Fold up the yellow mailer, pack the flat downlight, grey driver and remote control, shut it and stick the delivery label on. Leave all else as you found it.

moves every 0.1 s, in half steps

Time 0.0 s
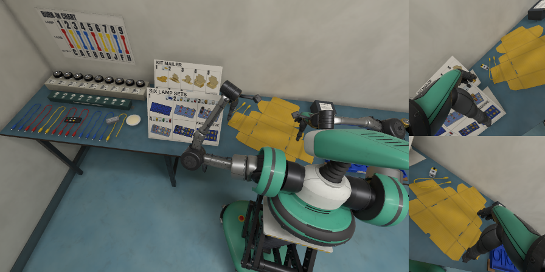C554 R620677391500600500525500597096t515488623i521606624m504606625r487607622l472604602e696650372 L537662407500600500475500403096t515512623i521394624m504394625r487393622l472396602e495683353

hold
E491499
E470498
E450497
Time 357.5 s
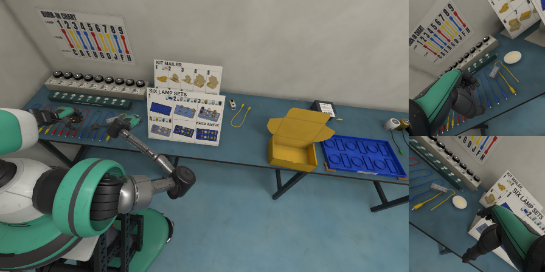C554 R413698397500600509500491600096t515488623i521604625m504606625r487607622l473601604e482677323 L347692401501599511491511401046t515484624i521423626m504423625r488422622l472420609e266650336

R448518541
R463522554498498500500e460502540
R474524565498498500500
R478524569498498502500
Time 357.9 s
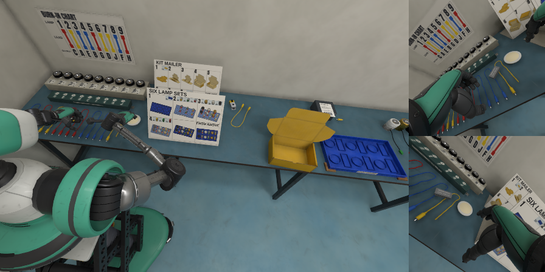C554 R404703408501600507499493600096t515488623i521604625m504606625r487607622l473601604e472678332 L347692401501599511491511401046t515484624i521423626m504423625r488422622l472420609e266650336

R478524569498498502500
R478526567498498500500
R478528567498498500500
R478528569498498502500
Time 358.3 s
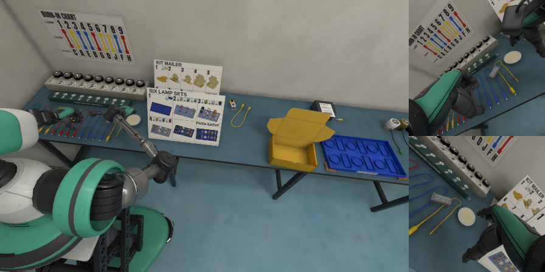C554 R399709422501600504497496600096t515488623i521604625m504606625r487607622l473601604e462677339 L347692401501599511491511401046t515484624i521423626m504423625r488422622l472420609e266650336

R482532567498498502500
R488538563
R492546560498500500500
R495550558498500500500
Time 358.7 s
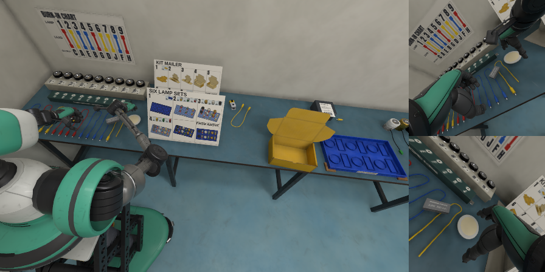C554 R396717435500600501496499600096t515488623i521604625m504606625r487607622l473601604e452674345 L347692401501599511491511401046t515484624i521423626m504423625r488422622l472420609e266650336

R495546554498500500500
R498530534
hold
R504500502
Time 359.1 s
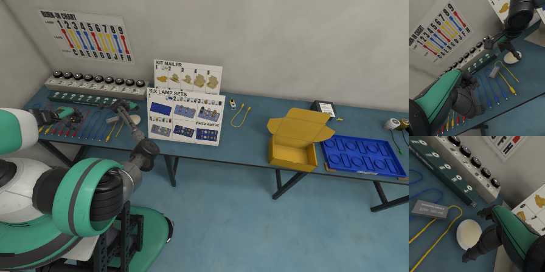C554 R395724443501600499496501600096t515488623i521604625m504606625r487607622l473601604e445672349 L347693401501599511491511401046t515484624i521423626m504423625r488422622l472420609e266650336

hold
hold
R500500500
hold
hold
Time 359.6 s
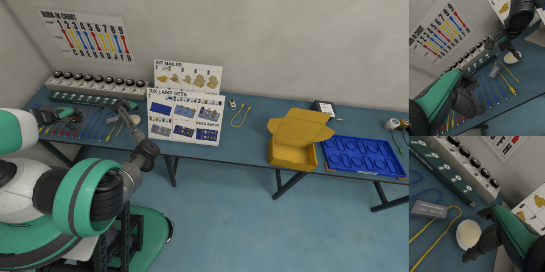C554 R395724443500600500496500600096t515488623i521604625m504606625r487607622l473601604e446672349 L347693401501599511491511401046t515484624i521423626m504423625r488422622l472420609e266650336

R502514500500500502500
R504528502
R502530502
R500524500
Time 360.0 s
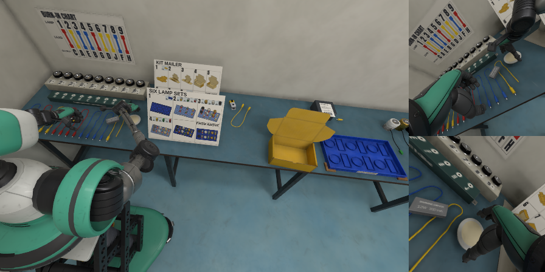C554 R396727443500600500496500600096t515488623i521604625m504606625r487607622l473601604e445673348 L347692401501599511491511401046t515484624i521423626m504423625r488422622l472420609e266650336

R500522500
R500520500
R500512500
hold
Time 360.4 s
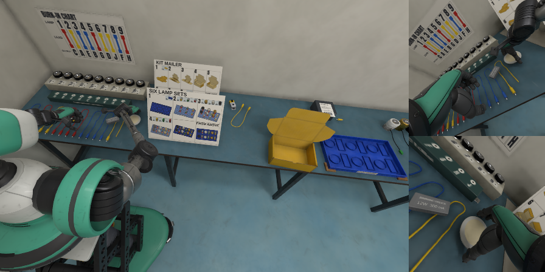C554 R396732443500600500496500600096t515488623i521604625m504606625r487607622l473601604e443674348 L347692401501599511491511401046t515484624i521423626m504423625r488422622l472420609e266650336

hold
hold
Rt500510502i500495501m500494500r500495500l500494503
Rt500516502i500489501m500489500r500489500l500489505
Rt500514501i500490500m500488500r500489500l500489504
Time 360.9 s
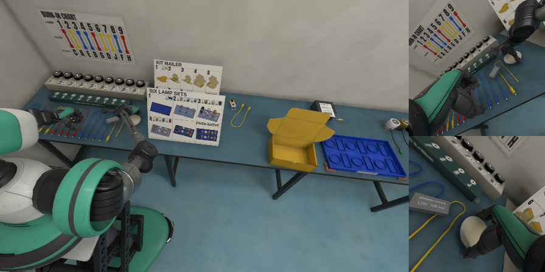C554 R396732443500600500496500600087t515497625i521597627m504600625r488601622l473595607e443674348 L347692401501599511491511401046t515484624i521423626m504423625r488422622l472420609e266650336

Ri500496499m500488500r500489500l500495502
Rt500502500i500502500m500499500r500497500l500504499
Rt500511501i499499501m500499500
Rt500520502i499494502m500497500
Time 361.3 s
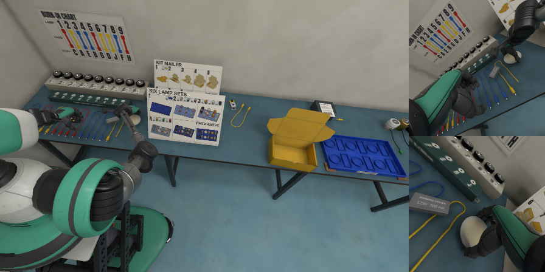C554 R396732443500600500496500600084t515498624i521597626m504597625r488592622l473592608e443674348 L347692401501599511491511401046t515484624i521423626m504423625r488422622l472420609e266650336

Rt500521501i500491501m500494500
Ri500489501m500491500r500499500l499501500
Rr500498500
hold
Rt500519500
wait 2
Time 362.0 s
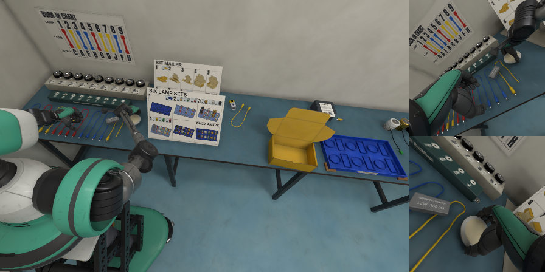C554 R396732443500600500496500600082t515501625i521597626m504598625r487593622l472593608e443674348 L347692401501599511491511401046t515484624i521423626m504423625r488422622l472420609e266650336

R500492498e508494502
R500486498
R502484500
R502484498
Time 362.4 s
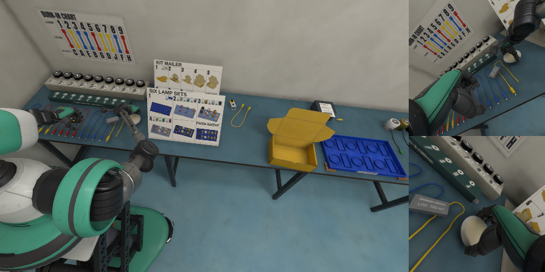C554 R396730443500600500496500600081t515501625i521597626m504598625r487593622l472593608e445673348 L347692401501599511491511401046t515484624i521423626m504423625r488422622l472420609e266650336

R500472500
R498460500
R500454500
R502456500
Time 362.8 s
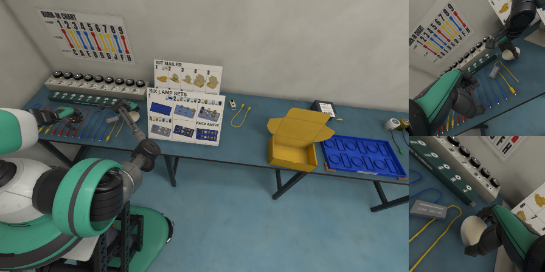C554 R396723443500600500496500600081t515501625i521597626m504598625r487593622l472593608e446672349 L347693401501599511491511401046t515484624i521423626m504423625r488422622l472420609e266650336

R502472500
hold
hold
hold
hold
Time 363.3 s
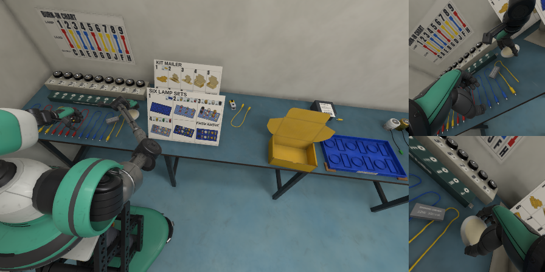C554 R396720443500600500496500600081t515501625i521597626m504598625r487593622l472593608e447671349 L347693401501599511491511401046t515484624i521423626m504423625r488422622l472420609e266650336

R507484482 L502500504t500502500i500497500m500497500r500497500l500498500
R512472467 L502502508498498500500t500505500i500495500m500495500r500495500l500495500
R516466461 L504504508t500504500
R516468461 L503502510500496500500
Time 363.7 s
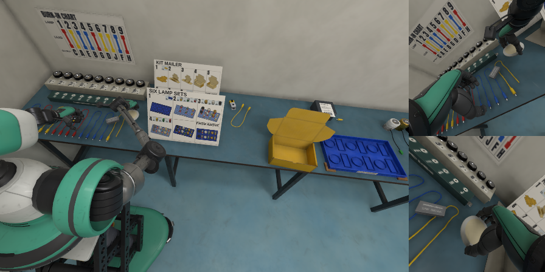C554 R398715438500600500496500600081t515501625i521597626m504598625r487593622l472593608e453673347 L347693403501600510492510401053t515487624i521419626m504419625r488418622l472416609e267651337

R516468459t499519500m501491500r500498500 L501502510500496500500
R516468459 L501502510
R516468459 L501504510498498502500
R519468457e537498486 L503506512498496502500
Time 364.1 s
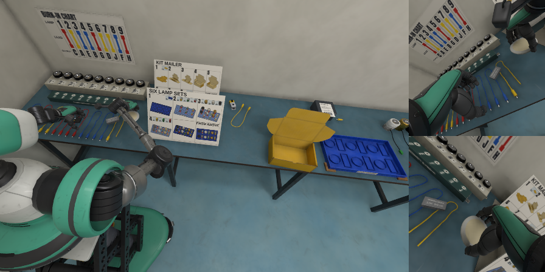C554 R401708429500600501496499600081t515501625i521597626m504598625r487592622l472593608e460674343 L348694405500600509494509401054t515488624i521418626m504418625r488418621l472415609e268652338

R523474449 L511512523498492500500
R527480442 L514518535498486500500
R532484438 L518522541498484500500
R534484438 L518524543498484500500
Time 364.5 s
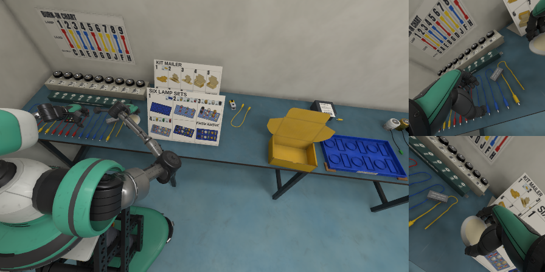C554 R407704418500600501496499600081t515501625i521596626m504598625r487592622l472593608e469675337 L350697411500600507503507400054t515488624i521418626m504418625r488418621l472415609e274658344

R532482438 L517522543498484500500
R530482436 L518522541498484500500
R530480436 L518522541498484500500
R532482438 L518524541498484500500
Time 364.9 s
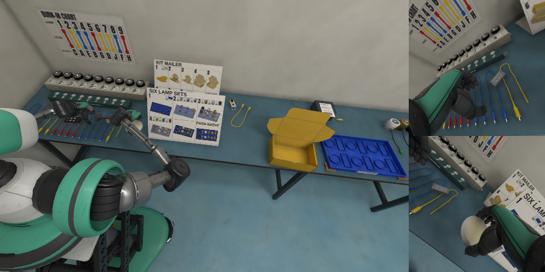C554 R413700404499600501496499600081t514501625i521596626m504598625r487592622l472593608e479676328 L354703420499600505514505401054t515488624i521418626m504418625r488418621l472415609e284663350

R533486452 L519522543498484500500
R534490466 L519522543498484500500
R536492472e538482472 L520524539500486500500
R538492474 L518528533500488500500e537506520
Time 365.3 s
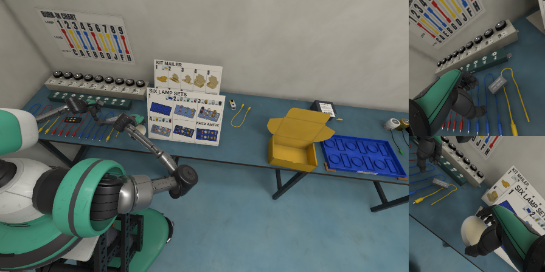C554 R420698396500600500496500600081t514501625i521596626m504598625r487592622l472593608e487673321 L358708429499600503525503403054t515488624i521418626m504418625r488418621l472415609e294667355

R538492472 L516530529500488500500
R536490474t501519500i499490501r500498500 L514530527500488500500
R523494483 L515532525498488498500
L515532525498490498500
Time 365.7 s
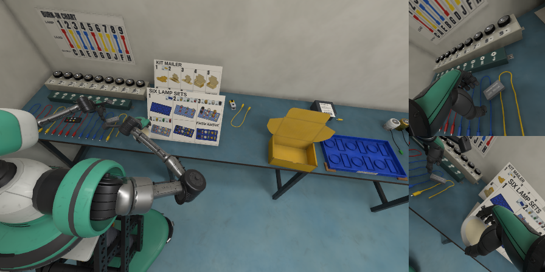C554 R427696391499600500496500600081t515501625i521596626m504597625r487592622l472593608e493669315 L361714435499600501534501406054t515488624i521418626m504418625r488418621l472415609e302668359

R500498500 L512532527500490500500
L514532527500488500500
L514530527500488500500
L513526525500490500500
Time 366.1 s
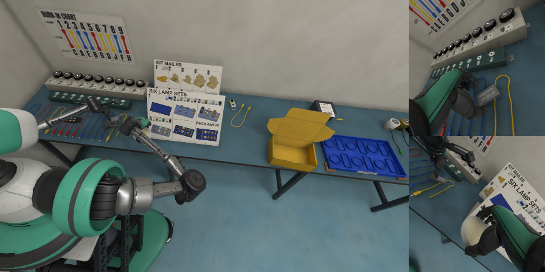C554 R427696391500600500496500600081t515501625i521596626m504597625r487592622l472593608e493669315 L364721441499600500541500409054t515488624i521418626m504418625r488418621l472415609e310670361

L507516514500494500500
L504506506
hold
hold
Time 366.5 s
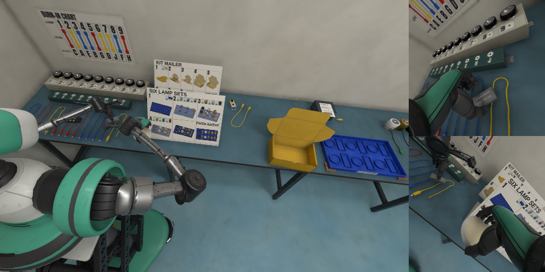C554 R427696391500600500496500600081t515501625i521596626m504597625r487592622l472593608e493669315 L366724443499600500544500410054t515488624i521418626m504418625r488418621l472415609e314670362

hold
hold
L500514502500500498500
L500528506
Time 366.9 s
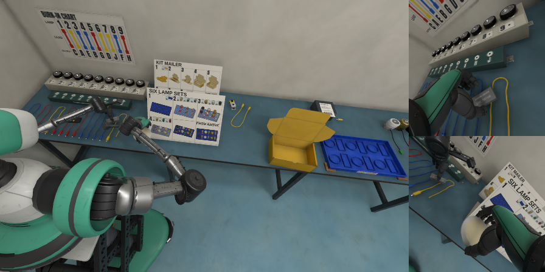C554 R427696391500600500496500600081t515501625i521596626m504597625r487592622l472593608e493669315 L365726444500600500544500410054t515488624i521418626m504418625r488418621l472415609e314670362

L500530504
L500522500500502500500
L498520500
L498518500
